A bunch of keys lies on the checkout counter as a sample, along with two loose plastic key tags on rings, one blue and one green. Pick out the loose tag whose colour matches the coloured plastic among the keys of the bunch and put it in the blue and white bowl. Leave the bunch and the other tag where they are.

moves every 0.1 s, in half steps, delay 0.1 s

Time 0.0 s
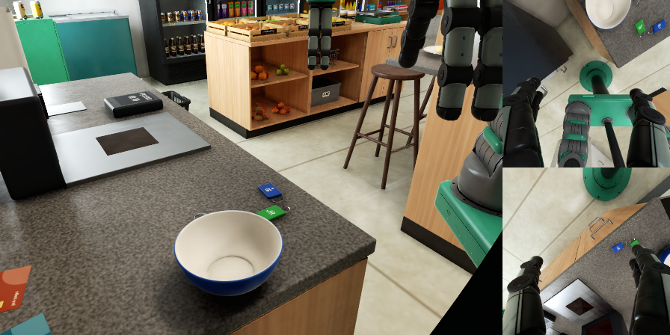C529 R530538438498600501492501400126t500425646i512574647m488574647e591453423 L538521329501600500510500599126t500575645i512426647m488426647e599447315

hold
R500502498t500506500i500494500m500494500
R497504495500502500500t500512500i500489500m500489500
R492510489500506500500t500511500i500489500m500489500
R487514484500508500500t500509499i500490499m500490499
R483520479500510500500t500507500i500489500m500489500
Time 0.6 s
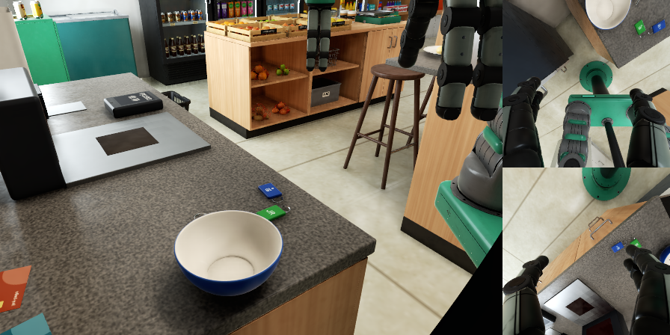C529 R529539436498600501491501400111t500436646i512563647m488563647e590454423 L538521329501600500510500599126t500575645i512426647m488426647e599447315

R480524473500512500500t500506500i500489500m500489500
R477530468500516500500t500506500i500488500m500488500
R474532463500518500500t500506500i500489500m500489500
R471536459498520500500t500507500i500489500m500489500
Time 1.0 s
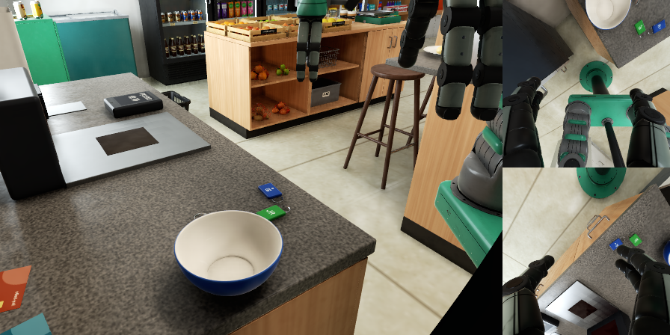C529 R524545430499600501480501402087t500445646i512548647m488548647e583457417 L538521329501600500510500599126t500575645i512426647m488426647e599447315

R471538461498522502500t500508500i500488500m500488500
R471540461500524502500t500509500i500488500m500488500
R471542459500524500500t500509500i500490500m500490500
R470542461500524500500t500509500i500495500m500495500
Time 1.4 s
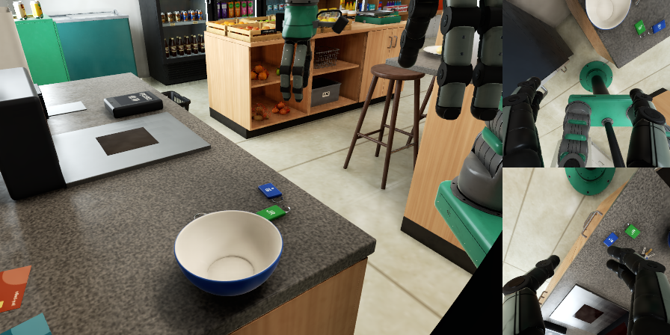C529 R519552423499600501466501406067t500453646i512537647m488537647e578460412 L538521329501600500510500599126t500575645i512426647m488426647e599447315

R470544465498526502500t500509500i500496500m500496500
R475544466498526502500t500511500i500498500m500498500
R479544468500526502500t500506499i500493499m500493499
R479544470500528502500t500502500i500499500m500499500
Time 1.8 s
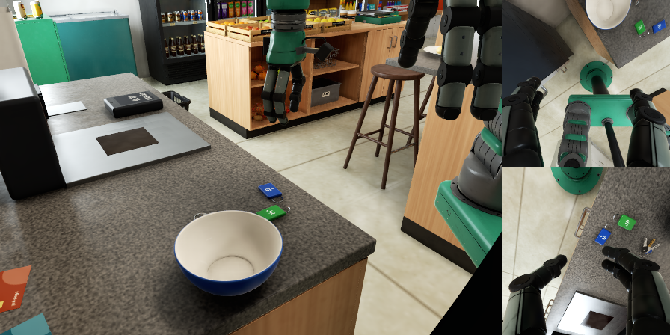C529 R513561416500600501450501414050t500464646i512531647m488531647e570465406 L538521329501600500510500599126t500575645i512426647m488426647e599447315

R480542473500528502500t500503499i500499499m500499499
R483540479498526500500t500502500i500502500m500502500
R486540480498524500500i500502500m500502500
R487538484500524500500
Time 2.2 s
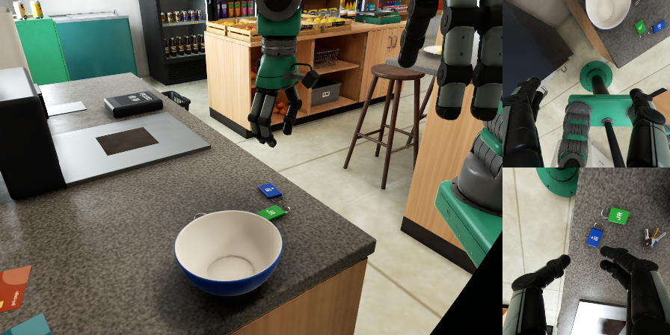C529 R509570410499600502434501425043t500468645i512528646m488528646e565470401 L538521329501600500510500599126t500575645i512426647m488426647e599447315

R489536488500524500500
R492532489500522502500
R496530493500520502500
R499526494500518500500
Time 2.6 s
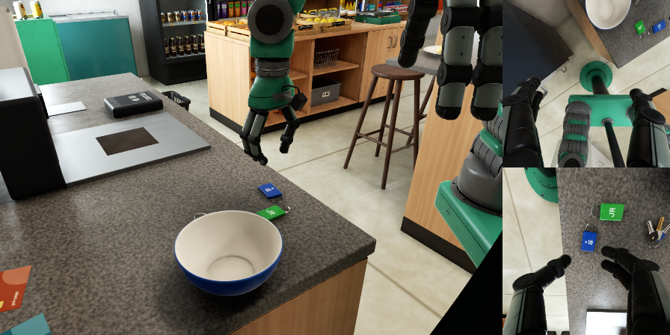C529 R507578407500600502422501438044t500469645i512530646m488530646e561475397 L538521329501600500510500599126t500575645i512426647m488426647e599447315

R499524496498516500500e493516487
R500520498498514500500e496514489
R500516500500512500500e497510495
R500512498500510500500
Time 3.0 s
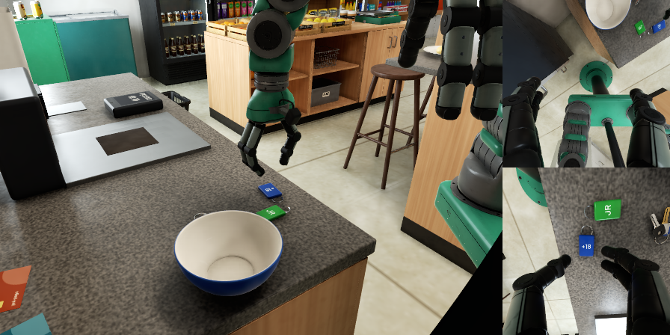C529 R506583406500600501415500448044t500469645i512530646m488530646e559478395 L538521329501600500510500599126t500575645i512426647m488426647e599447315

R498508498
R498504500
hold
hold
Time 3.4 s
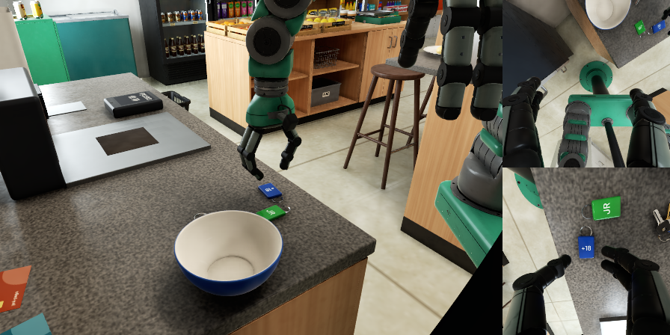C529 R506585406500600501413500451044t500469645i512530646m488530646e558479395 L538521329501600500510500599126t500575645i512426647m488426647e599447315

hold
R500504500
R500508500500502500500
R498512500
R498516500
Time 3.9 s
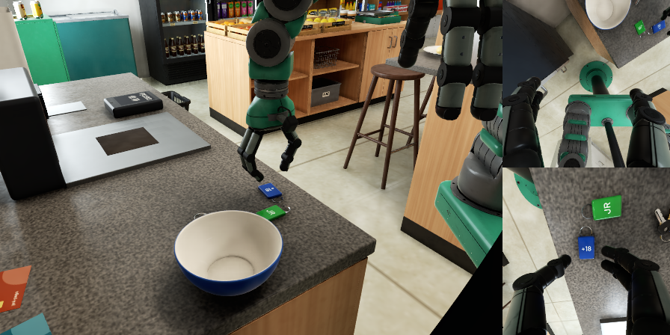C529 R506587406500600501412500452044t500469645i512530646m488530646e558480395 L538521329501600500510500599126t500575645i512426647m488426647e599447315

R500522500
R500526500502500502500
R500528500
R500526500
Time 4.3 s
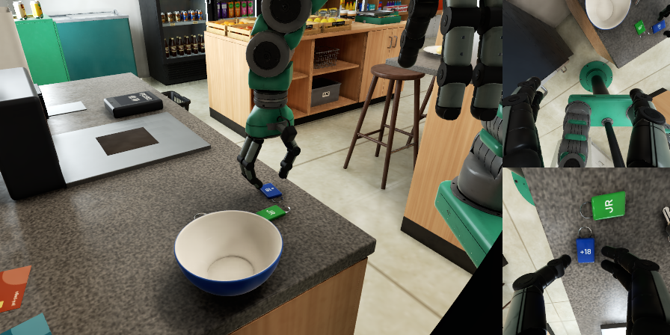C529 R506591406499600502412500452044t500469645i512530646m488530646e556482395 L538521329501600500510500599126t500575645i512426647m488426647e599447315

R500524500
R500522500
R500516500
R500510502
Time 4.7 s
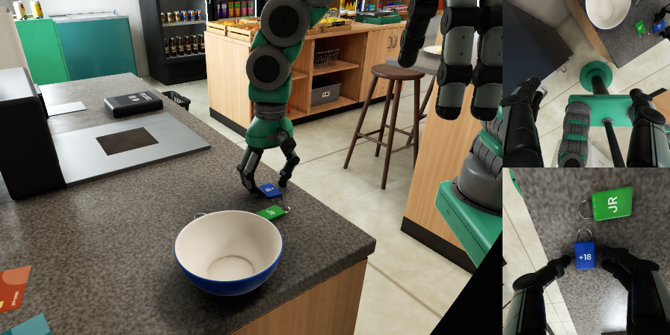C529 R506596406499600502412500452044t500469645i512530646m488530646e554485394 L538521329501600500510500599126t500575645i512426647m488426647e599447315

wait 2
Rt500503500i500498500m500498500
Rt500505500i500496500m500495500
hold
Rt500505500i500496500m500495500
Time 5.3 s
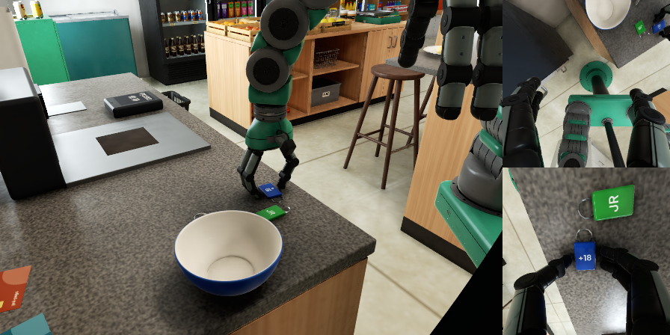C529 R506596406499600502412500452039t500471645i512528646m488527646e554485394 L538521329501600500510500599126t500575645i512426647m488426647e599447315

Rt500505500i500496500m500496500
R502502500500502500500t500505500i500496500m500496500
Rt500505500i500496500m500496500
Rt500505500i500496500m500496500
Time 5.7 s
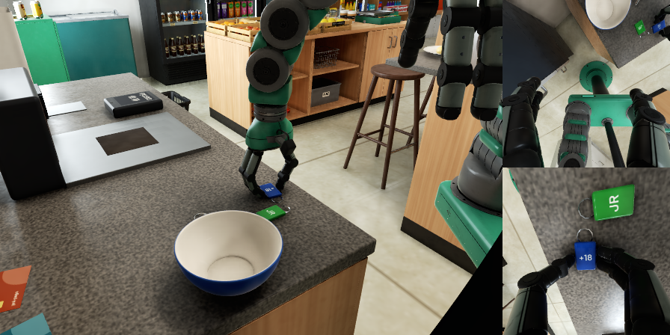C529 R506596406499600502412500453031t500475646i512524646m488523646e554485394 L538521329501600500510500599126t500575645i512426647m488426647e599447315

Rt500501500i500496500m500501500
R500504500t500503499i500499500m500499500
Rt500507498i500497499m500495499
Rt500511496i500494498m500492498
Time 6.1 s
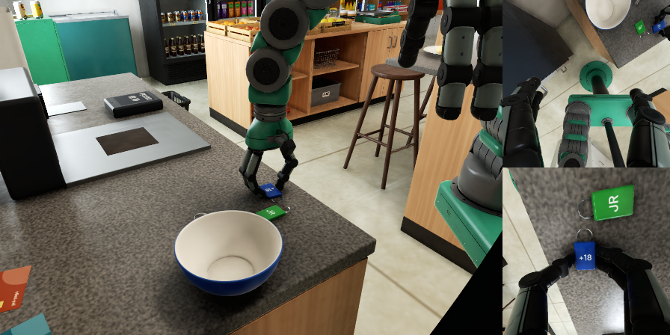C529 R506596406499600502412500453028t500476645i512522646m488521647e554485394 L538521329501600500510500599126t500575645i512426647m488426647e599447315

Rt500512496i500493498m500492498
Rm500492498
Ri500493498
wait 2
R502498500
R502494500
R500488502
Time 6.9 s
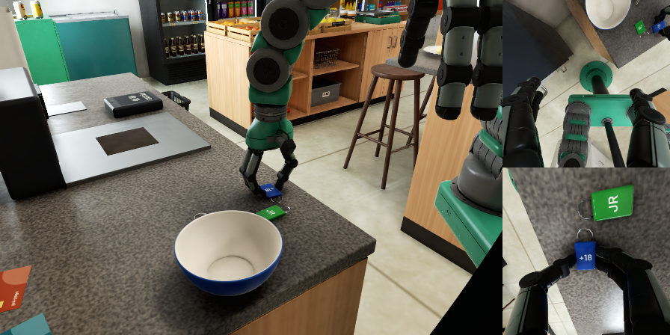C529 R506596406499600502412500453027t500477645i512521646m488521647e554485394 L538521329501600500510500599126t500575645i512426647m488426647e599447315

R500482502
R500478500
R500476500
R500476500
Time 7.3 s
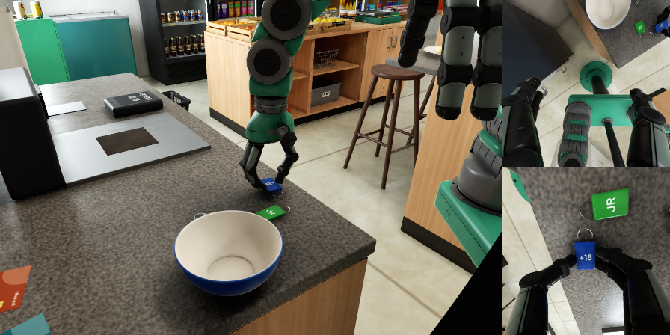C529 R506591407499600502412500453027t500478645i512521646m488521647e556483394 L538521329501600500510500599126t500575645i512426647m488426647e599447315

R500474500
R500472498
R500474498
R498484500
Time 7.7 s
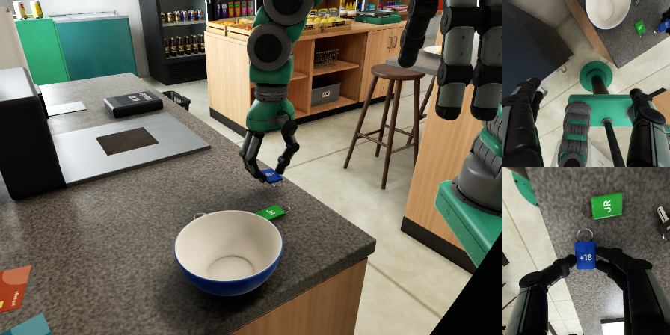C529 R506587406499600502412500453027t500478645i512521646m488521647e558480394 L538521329501600500510500599126t500575645i512426647m488426647e599447315

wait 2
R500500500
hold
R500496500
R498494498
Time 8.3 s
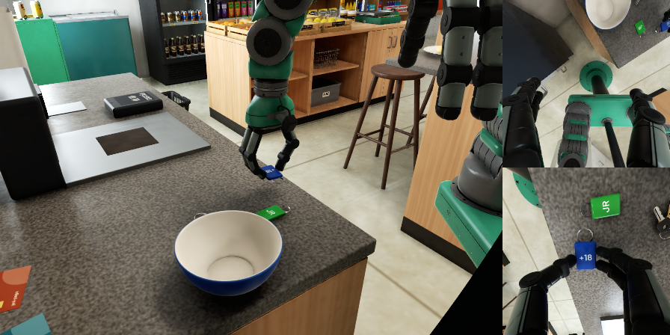C529 R506585406499600502412500453027t500478645i512521646m488521647e558480395 L538521329501600500510500599126t500575645i512426647m488426647e599447315

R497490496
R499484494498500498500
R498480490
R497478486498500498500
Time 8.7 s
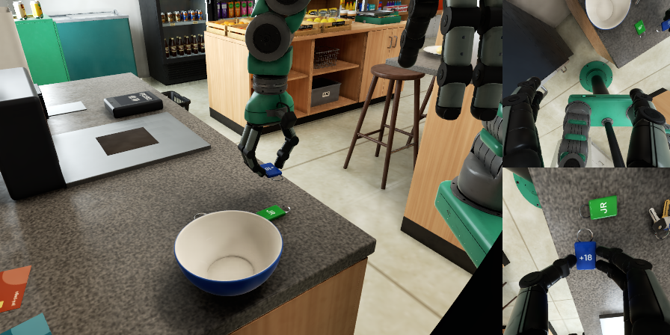C529 R506583406499600502412500453027t500478645i512521646m488521647e559479395 L538521329501600500510500599126t500575645i512426647m488426647e599447315

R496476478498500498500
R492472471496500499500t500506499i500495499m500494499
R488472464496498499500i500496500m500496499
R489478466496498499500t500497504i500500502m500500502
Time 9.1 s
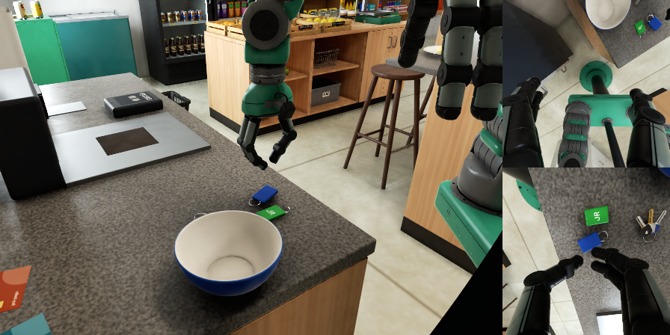C529 R504577400500600499412500453008t500489642i512514644m488513645e559476393 L538521329501600500510500599126t500575645i512426647m488426647e599447315

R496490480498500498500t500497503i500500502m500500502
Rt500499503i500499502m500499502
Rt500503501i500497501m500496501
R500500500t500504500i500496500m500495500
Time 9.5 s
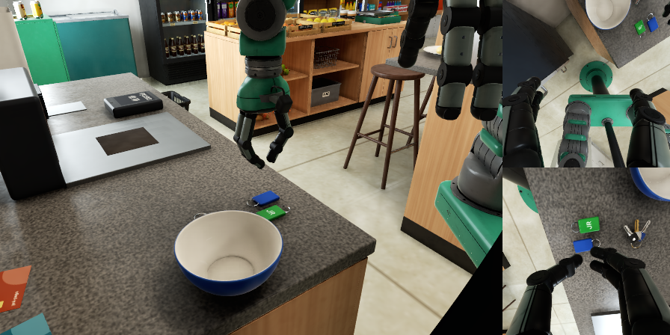C529 R503575397501600498412500452010t500486645i512514646m488512646e559476393 L538521329501600500510500599126t500575645i512426647m488426647e599447315

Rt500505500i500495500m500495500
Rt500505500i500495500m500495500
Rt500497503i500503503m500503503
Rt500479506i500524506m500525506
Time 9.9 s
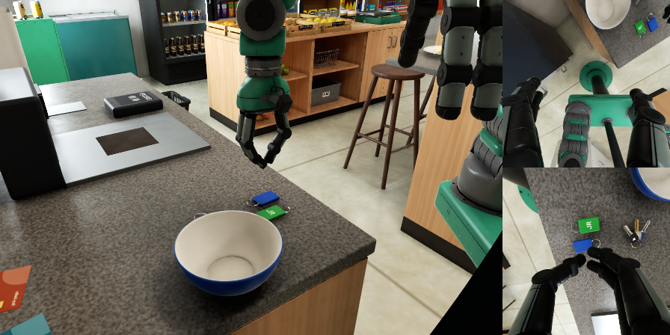C529 R503575397501600498412500452000t500492646i512509647m488507647e559476393 L538521329501600500510500599126t500575645i512426647m488426647e599447315

Rt500453505i500539505m500539505
Rt500446499i500557497m500553499
Rt500462497i500543495
Rt500476494i500528494m500526495
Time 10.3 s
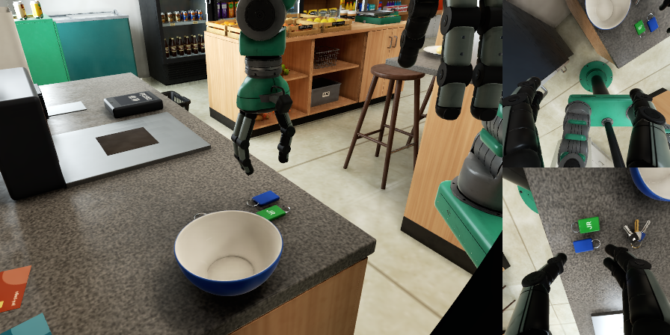C529 R503575397501600498412500452076t500451652i512546653m488543653e559476393 L538521329501600500510500599126t500575645i512426647m488426647e599447315

Rt500487496m500516495
Rt500493497i500505498
Rt500496499
Rt500497499
